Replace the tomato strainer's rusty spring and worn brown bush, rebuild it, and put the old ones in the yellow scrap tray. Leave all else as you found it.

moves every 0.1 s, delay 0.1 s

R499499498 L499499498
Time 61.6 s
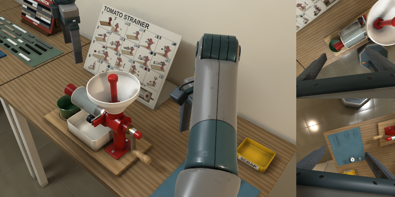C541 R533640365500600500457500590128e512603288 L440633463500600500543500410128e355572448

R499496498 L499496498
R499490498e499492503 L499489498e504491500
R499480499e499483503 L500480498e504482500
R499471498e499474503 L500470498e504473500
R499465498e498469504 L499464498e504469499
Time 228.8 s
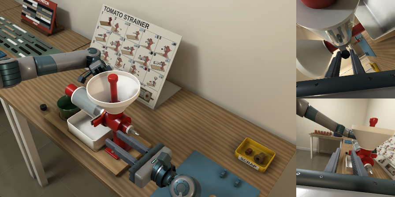C541 R476667398424500566566500576034e507705280 L477679451548515413527591531029e374656463

hold
hold
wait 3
L500499499505500496500
L500499499510500491500e495495503
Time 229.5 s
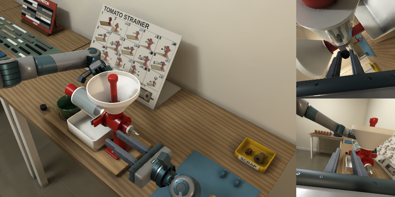C541 R476667398424500566566500576034e507705280 L477679451547515413527591531026e374656463

L500499499514500488500
L500499499516500486500
L500499499516500486500
L500499499517500486500
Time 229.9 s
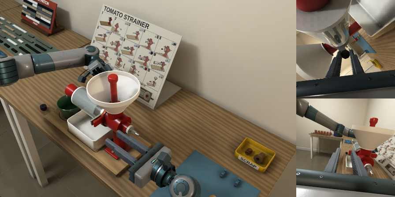C541 R476667398424500566566500576034e507705280 L477679451549521416536583542026e371655464

L500500499516500486500
L500500499516500486500
L500500499517500486500
L500500499517500485500
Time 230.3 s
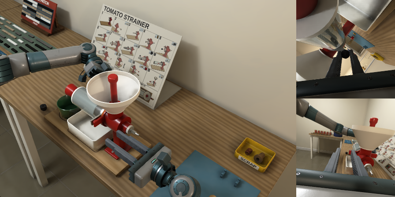C541 R476667398424500566566500576034e507705280 L477679451553527420548568555025e366654465

L500500499517500485500
L500500499516500486500
L500500499511500490500
hold
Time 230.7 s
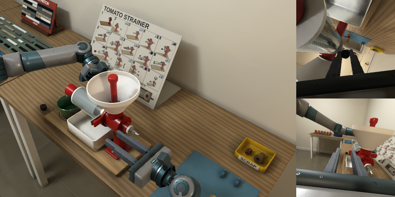C541 R476667398424500566566500576034e507705280 L477679451558533425557549566025e361655465

hold
hold
hold
L500499499500500500514
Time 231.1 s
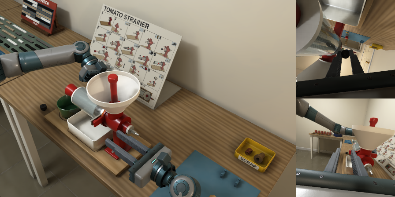C541 R476667398424500566566500576034e507705280 L477679451560534427559542568025e359655465

L500499499500500500511
hold
L499499498
hold
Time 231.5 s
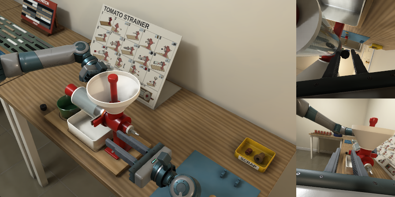C541 R476667398424500566566500576034e507705280 L477680452560534427559542569036e359655465

hold
hold
hold
L499499499493500506500
L499499499487500512500e518495501
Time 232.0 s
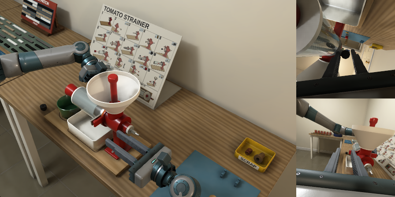C541 R476667398424500566566500576034e507705280 L477679451560534427559542569036e359656465

L499499499481500516500
L499498499479500518500
L499498499478500519500
L499498499478501519493
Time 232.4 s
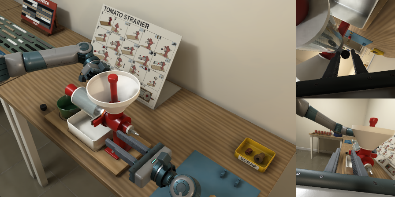C541 R476667398425500566566500575034e507705280 L477680451555529422552561560036e363655465

L499498499478501520500
L500497499479500519500
L505489506485500514500
L510483512
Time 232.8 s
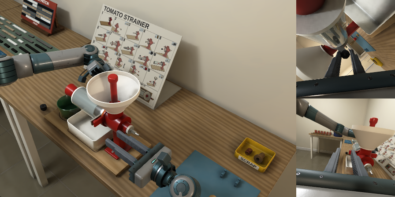C541 R476667398424500566566500576034e507705280 L477679451549521416537583542029e371655464

L511489514
L508501509
L494515492
L480523477e470516500
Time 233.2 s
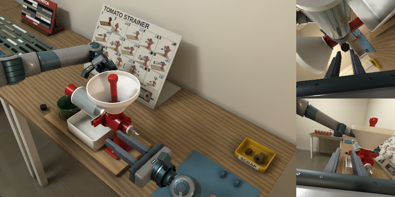C541 R476667398425500566566500575034e507705280 L480676455548518414531588535029e379653463

L476514473e461513502
L481504480e471505503
L500488501e503491503
L517477519
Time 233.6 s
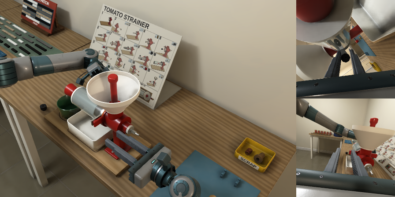C541 R476667398424500566566500576034e507705280 L474681449548518414531588535029e369657464

L522483524
L516495517
L498512497
L482524478
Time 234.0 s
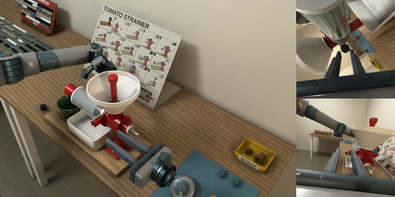C541 R476667398424500566566500576034e507705280 L479676455548518414531588535029e378652464

L476514473
L479504476
L498487498
L517475518
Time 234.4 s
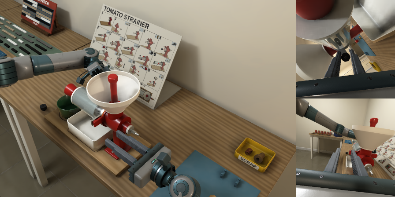C541 R476667398424500566566500576034e507705280 L474681449548518414530588536029e369656464

L522482523
L517496518
L499513497
L482525479e476514499
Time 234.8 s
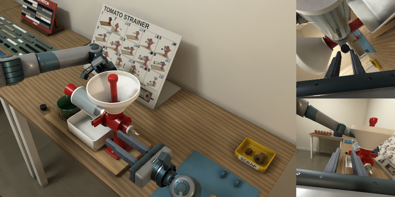C541 R476667398424500566566500576034e507705280 L480676455548517414531588535029e378653463

L476514473499500501500
L478505476498500504500
L492498490497501504500
L505493505497501504500
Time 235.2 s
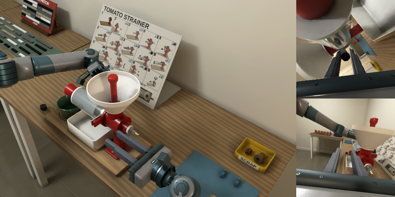C541 R476667398424500566566500576034e507705280 L475681449549516414530589534029e370657464

L509493508497501503500
L507495506499500502471
L503498502500500501500
L501498501
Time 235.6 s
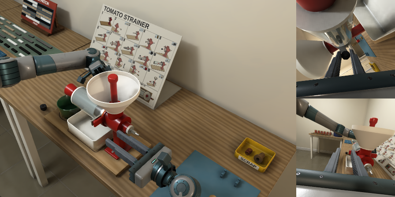C541 R476667398424500566566500576034e507705280 L476679451547516413527591531027e373656463

hold
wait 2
L501498501505500495500
L501498501510500491500
L501498501515499487500
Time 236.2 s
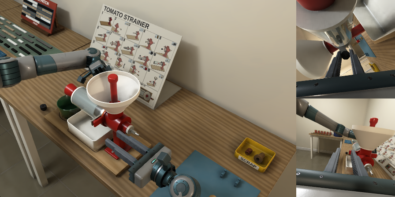C541 R476667398424500566566500576034e507705280 L476679451547516413527591531026e374656463

L501498501516499485500
L500498500514499487500
L500499500511500490500
L500499499508500492500
